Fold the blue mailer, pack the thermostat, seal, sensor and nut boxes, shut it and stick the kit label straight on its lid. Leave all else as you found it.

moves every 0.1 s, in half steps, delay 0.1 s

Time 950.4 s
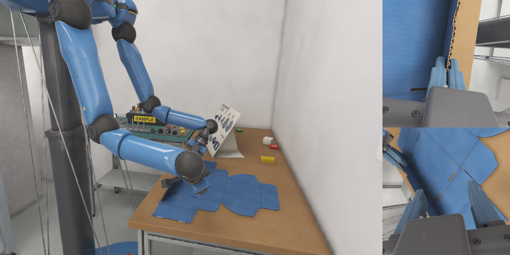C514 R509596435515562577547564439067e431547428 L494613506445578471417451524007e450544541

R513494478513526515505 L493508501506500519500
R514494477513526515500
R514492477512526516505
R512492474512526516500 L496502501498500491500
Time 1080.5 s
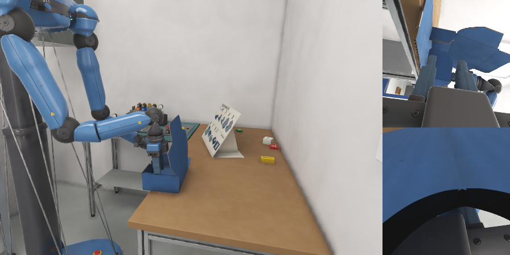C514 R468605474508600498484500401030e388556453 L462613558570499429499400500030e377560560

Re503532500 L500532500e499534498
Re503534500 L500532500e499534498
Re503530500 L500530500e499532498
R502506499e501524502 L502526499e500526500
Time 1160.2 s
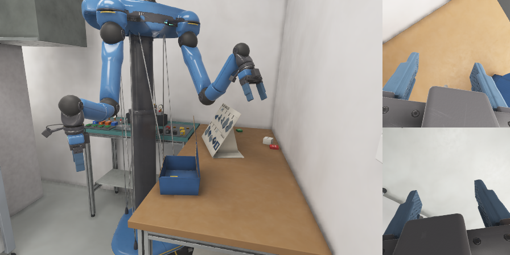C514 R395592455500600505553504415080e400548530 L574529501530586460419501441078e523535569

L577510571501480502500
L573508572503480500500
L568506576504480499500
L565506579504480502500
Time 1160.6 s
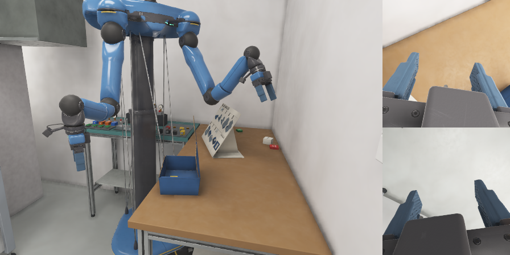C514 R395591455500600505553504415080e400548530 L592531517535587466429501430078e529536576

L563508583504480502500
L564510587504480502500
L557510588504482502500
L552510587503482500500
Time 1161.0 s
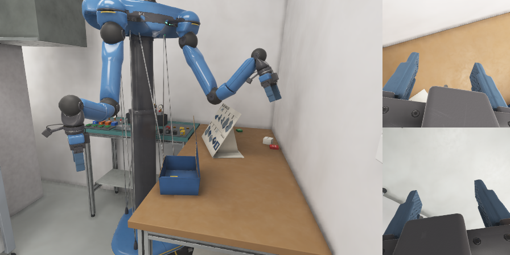C514 R395592455500600505553504415080e400548530 L606533536538589474440502420078e534536582

L546510587504482502500
L543510587504480502500
L541510591503480503500
L538512594503482503500
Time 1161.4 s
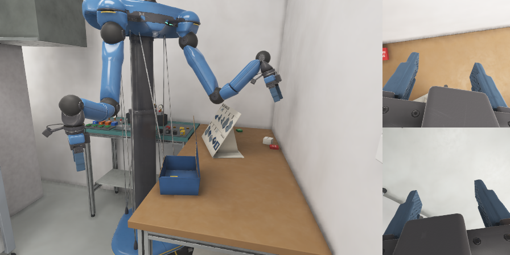C514 R395592455500600505553504415080e400548530 L616536555540590481452503412078e538536590

L536510593503482503500
L533512593504482505500
L528518597505484506500
L524522598505484506500
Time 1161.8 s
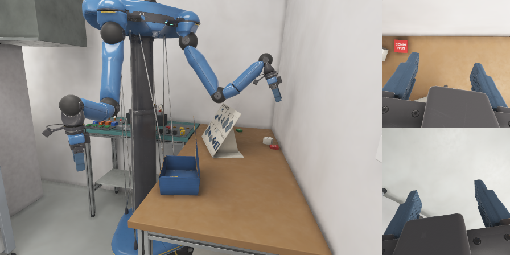C514 R395591455500600505553504415080e400548530 L624539576539592489464503407078e541536597

L521522598505484506500
L521522598505484509500
L514526593503486510500
L508534588503486513500
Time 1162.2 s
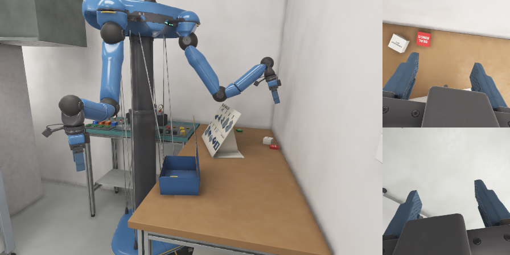C514 R395592455500600505553504415080e400548530 L629544598534594496475505403078e544535605

L505546585503488516500
L507558581503490519500
L503572558501494523500
L499584533501498526500
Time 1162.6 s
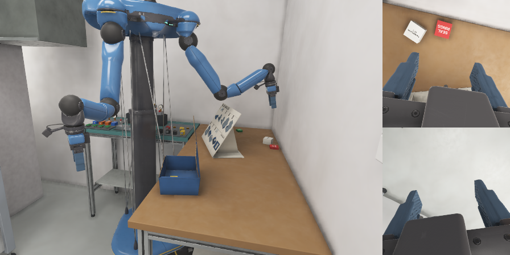C514 R395592455500600505553504415080e400548530 L630556616521598500483503402078e546534613

L502594514501502523500
L507598505500502518500
L510596499500500513500
L510590497501500507500
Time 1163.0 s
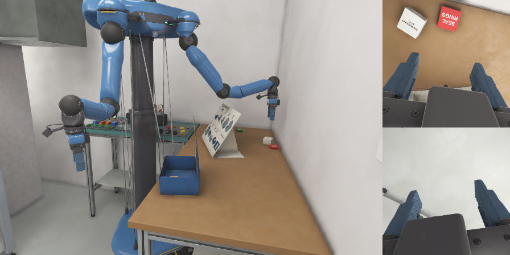C514 R395592455500600505553504415080e400548530 L631577619504600500482500402078e550531615

L507574496
L504556499
L502530499
L500508500499500498500
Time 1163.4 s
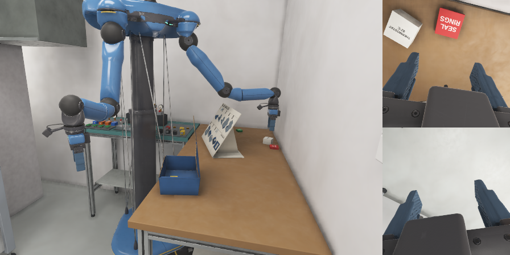C514 R395591455500600505553504415080e400548530 L633592619501600500482500402078e552529614

hold
hold
L503510500502502499496
L508524501500504497500
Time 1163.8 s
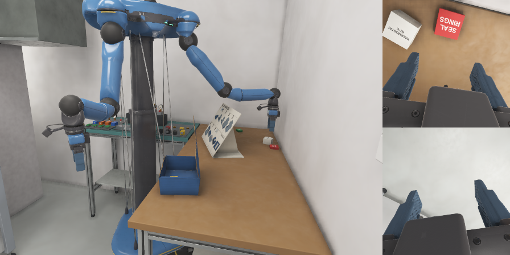C514 R395592455500600505553504415080e400548530 L633593619502600500482500402078e552529615

L511538501499506496495
L514548501498506494500
L517552501498506491496
L518552500498506489500
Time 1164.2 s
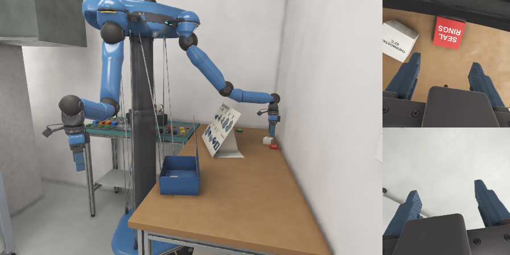C514 R395592455500600505553504415080e400548530 L635602619505600498478500403069e554528615

L517552498498506489500
L514552498497504487500
L511552498495502485500
L510550499495500485500
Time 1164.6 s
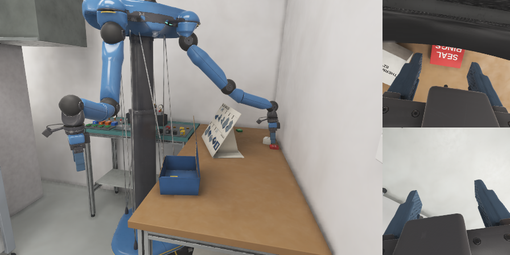C514 R395592455500600505553504415080e400548530 L639614619514599496474500403069e557525616

L507540499497500487500
L503530500498500489500
L500516500
hold
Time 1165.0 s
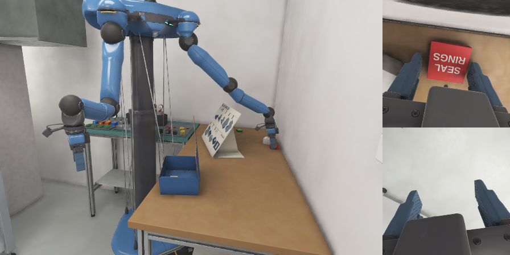C514 R395591455500600505553504415080e400548530 L640622618522597494474500403069e560522617

hold
L500500500
hold
hold
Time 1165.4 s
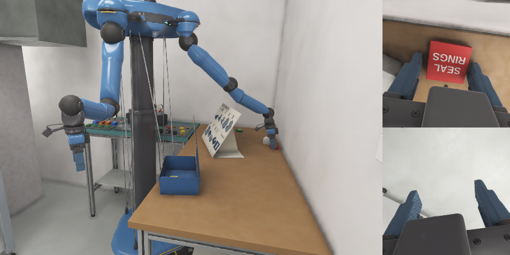C514 R395592455500600505553504415080e400548530 L640623618523597494474500403069e560522617

L500500500500498500495
hold
L500498500500500500500
hold
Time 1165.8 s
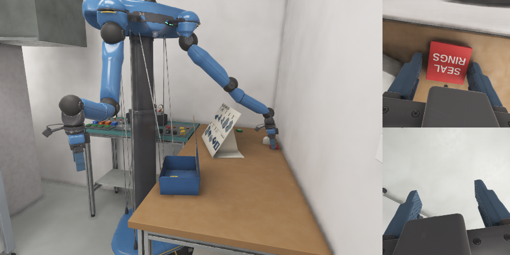C514 R395592455500600505553504415080e400548530 L640623618523597494475500403069e560521616

L498500501500500500495
hold
L500500500500500500495
hold
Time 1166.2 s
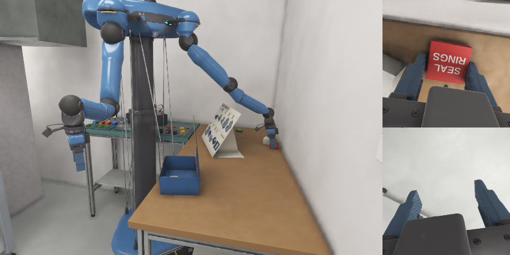C514 R395592455500600505553504415080e400548530 L640623618523597494475500403055e560522617

L500500500500500500495
hold
hold
hold
L493482501501502507505
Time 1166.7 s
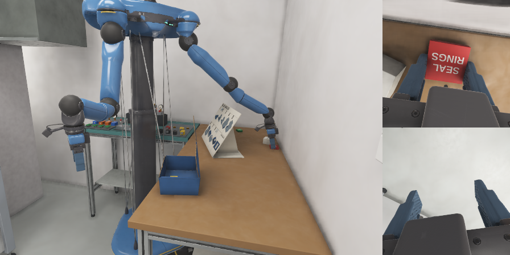C514 R395592455500600505553504415080e400548530 L640623618523597494475500403054e560521617

L489460502503502513500
L484432503506498519500
L479410503505496522500
L474402501504494520500
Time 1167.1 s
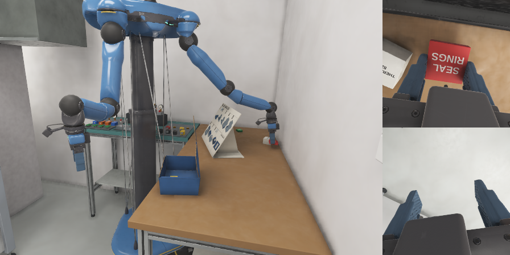C514 R395591455500600505553504415080e400548530 L637612619512599497475500403054e555526616

L470402499504494517500
L473400499503492510500
L480398499501490504500
L489396496502492499500
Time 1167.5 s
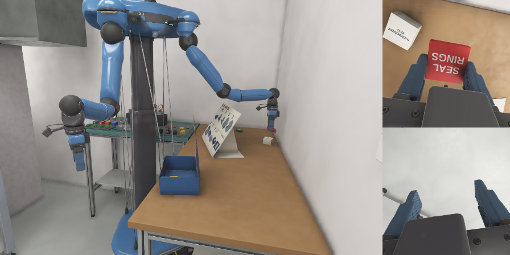C514 R395592455500600505553504415080e400548530 L632590619504600500481501402054e550531614

L495396494500492494500
L492400497500492487500
L489404496500492484500
L494410487499490480500
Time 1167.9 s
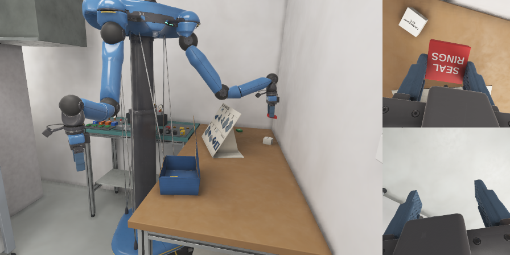C514 R395592455500600505553504415080e400548530 L630567618511599500487502401054e548533614

L502418472498488476500
L507430447496492477500
L506442421494498481500
L498452409494500484500
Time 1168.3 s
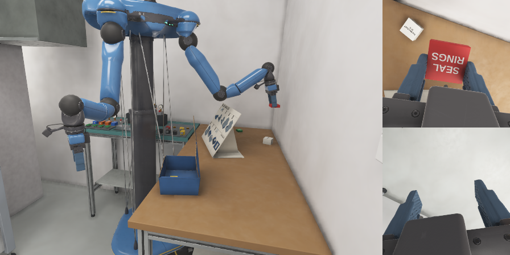C514 R395591455500600505553504415080e400548530 L630550609527596499494501400054e545535611

L489460404494502487500
L485464402491504489500
L483466404491504492500
L480474406491504492500
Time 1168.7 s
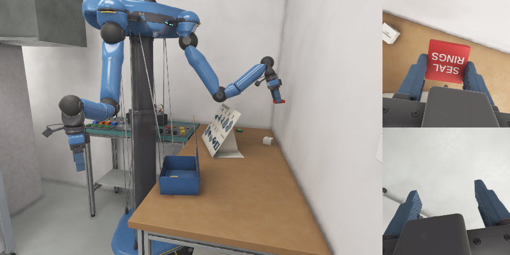C514 R395592455500600505553504415080e400548530 L627542588536593494492496400054e543535603

L477482406490504495500
L472486406492504497500
L469486406490504498500
L464488407489504499500
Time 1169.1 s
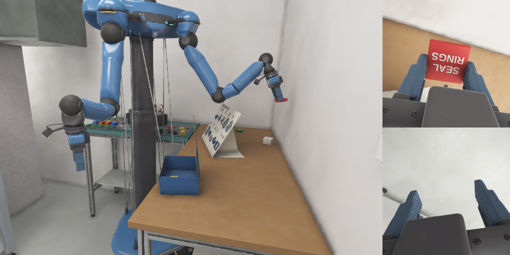C514 R395591455500600505553504415080e400548530 L622538567540591487489491401054e541536595

L459488406489504499500
L454486410490504501500
L455482414490504501500
L451480416490504501500
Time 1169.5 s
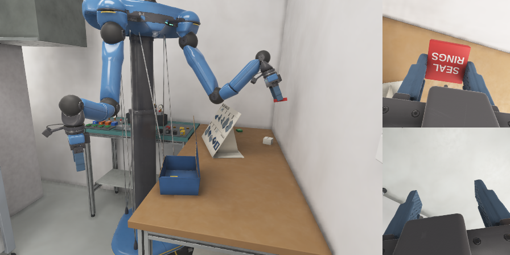C514 R395592455500600505553504415080e400548530 L612535546539589479486483402054e538536588

L445482415489504502500
L445486415489504502500
L445488415489504502500
L441492416490504503500
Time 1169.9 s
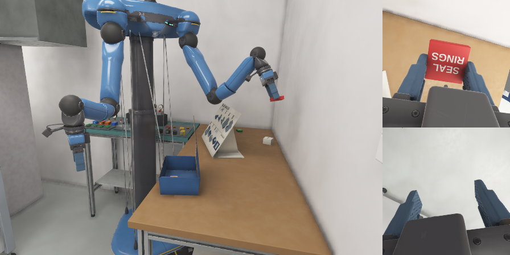C514 R395592455500600505553504415080e400548530 L601531527538588471484475404054e534535581

L436494420490504503500
L433492428490506503500
L434490438491506505500
L459494464
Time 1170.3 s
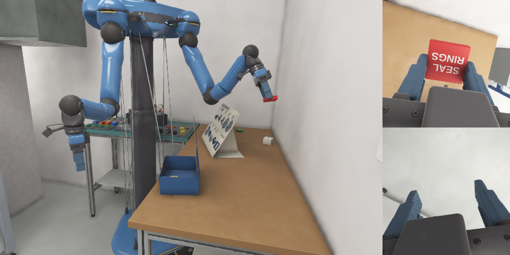C514 R395592455500600505553504415080e400548530 L586529510534586463481468407054e528535574

hold
L500500500
hold
L496500495498500501500
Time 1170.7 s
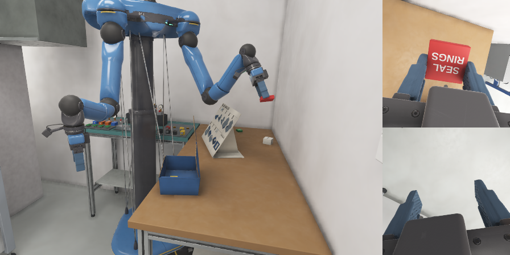C514 R395592455500600505553504415080e400548530 L583529507533586462481466408054e527535572

L468496472494502502500
L437490446493504504500
L420488434494504505500
L415486436492504507500
